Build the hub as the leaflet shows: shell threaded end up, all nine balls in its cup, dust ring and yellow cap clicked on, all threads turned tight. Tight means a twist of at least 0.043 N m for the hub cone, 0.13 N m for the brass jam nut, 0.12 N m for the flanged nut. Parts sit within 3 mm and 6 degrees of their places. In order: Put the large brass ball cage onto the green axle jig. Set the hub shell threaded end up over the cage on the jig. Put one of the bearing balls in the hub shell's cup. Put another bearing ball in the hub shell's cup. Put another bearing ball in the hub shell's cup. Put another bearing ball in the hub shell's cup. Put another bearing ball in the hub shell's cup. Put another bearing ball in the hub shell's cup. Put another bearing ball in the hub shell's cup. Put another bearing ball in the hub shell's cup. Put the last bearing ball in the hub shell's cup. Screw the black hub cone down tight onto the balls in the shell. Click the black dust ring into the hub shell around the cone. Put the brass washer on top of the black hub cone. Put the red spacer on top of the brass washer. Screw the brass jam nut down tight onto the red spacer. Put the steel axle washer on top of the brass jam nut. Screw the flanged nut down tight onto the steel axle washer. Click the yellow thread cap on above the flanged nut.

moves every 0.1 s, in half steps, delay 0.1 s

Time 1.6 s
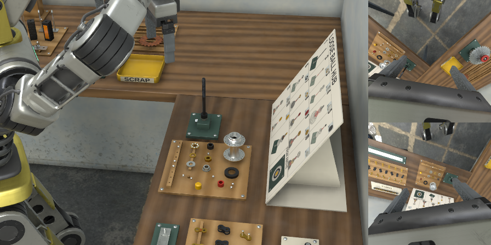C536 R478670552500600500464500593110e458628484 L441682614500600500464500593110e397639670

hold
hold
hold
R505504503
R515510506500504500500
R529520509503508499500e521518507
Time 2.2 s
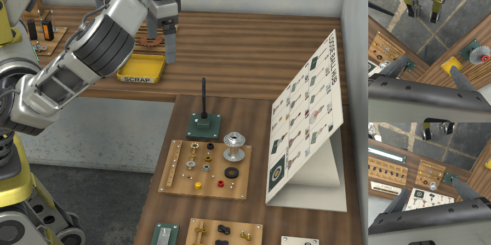C536 R480670553500600500465500594110e459628485 L441682614500600500464500593110e397639670

R542532514503510499500e534530509
R553544516503512499500e540538515
R561554518503516499500e541546516
R568564517504520500500e543554517
R572574515504522500500e545560518
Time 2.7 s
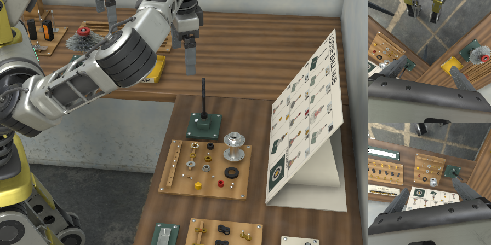C536 R493681557500600503476498597110e467636488 L441683614500600500464500593110e397639670

R572586510502524501500e543566517
R570594506500526500500e540572515
R564598501500524500500e533574511
R556596494498524499500e526572507
R547592489498524499500e521568507
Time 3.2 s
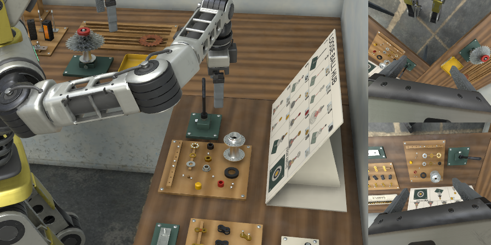C536 R511706558500600503499497600110e478655492 L441683614500600500464500593110e397639670

R538586489497520501500e515560506
R530576487497516501500e510550503
R520558488498512499500e506536501
R512538491498510499500e503524499
R506520494e503518502
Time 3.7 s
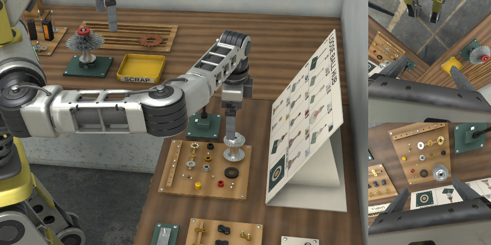C536 R520727555500600501516499599110e482671494 L441683614500600500464500593110e397639670

Re502506501
hold
hold
hold
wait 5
R492508507501504503460
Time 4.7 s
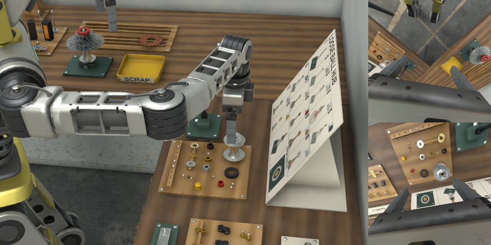C536 R520727555500600500516500599110e482672494 L441682614500600500464500593110e397639670

R482518515503512506460
R474526522508528514460
R467532527515544522460
R458540534519554529466
R452546542520558529500
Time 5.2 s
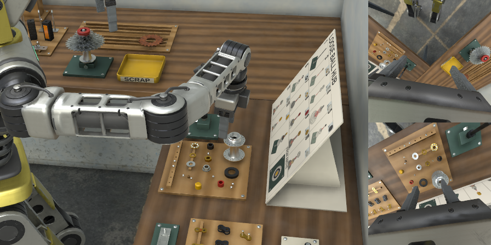C536 R515733559491599508536496593040e482675494 L441682614500600500464500593110e397639670

R449548547520560529500
R449548547520558529500
R453546543518550526500
R458542539514540519500
R467536530509526512500
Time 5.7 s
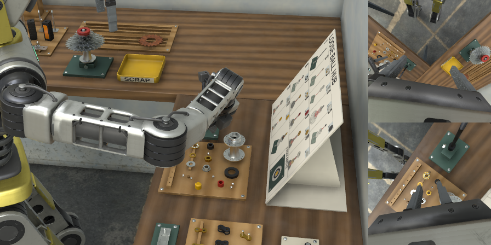C536 R502746571476591535579498561036e481686490 L441682614500600500464500593110e397639670

R477530521506512506500
R483524514
R488520509500500500500
hold
hold
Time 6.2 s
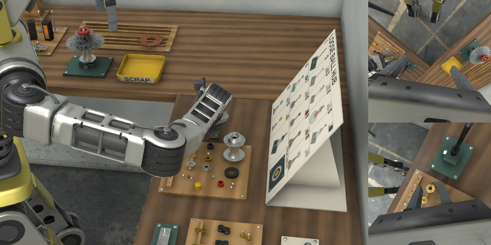C536 R495754577476587542586500551036e480692490 L441682614500600500464500593110e397639670

hold
hold
R500510500
R500520500
R500522500
R500514500
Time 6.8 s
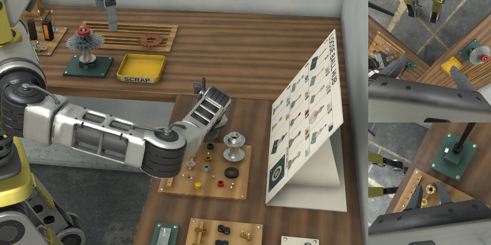C536 R495756577475587542586500551036e480693490 L441682614500600500464500593110e397639670

R500508500
hold
hold
R500500500500500500484
hold
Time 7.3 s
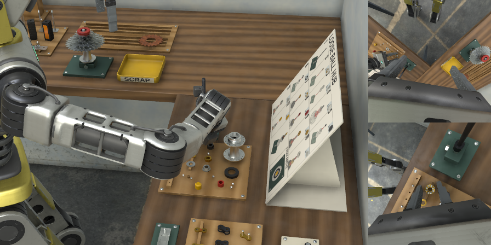C536 R495758577476587542586500551024e480694490 L441682614500600500464500593110e397639670

hold
hold
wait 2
R500484500
R500464500e504478497
R500440500e504466493
